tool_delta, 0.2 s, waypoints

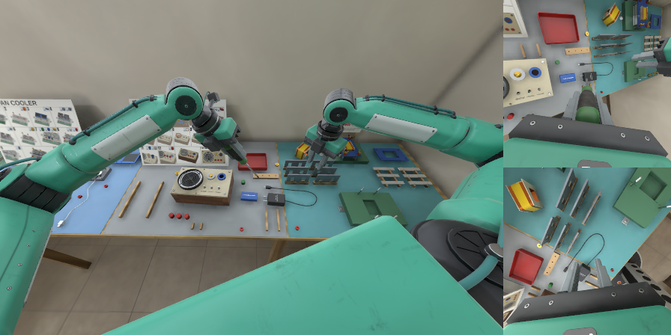R 222 428 396, 0 100 -1, 64 0 -77, 30. L -43 354 361, 48 87 8, 84 -43 -33, 29. Base. Head -20 49. Camera 615, 0 75 66, 100 0 0

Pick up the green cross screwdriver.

R500500500 L505493499499484532471 B500500500 E500500
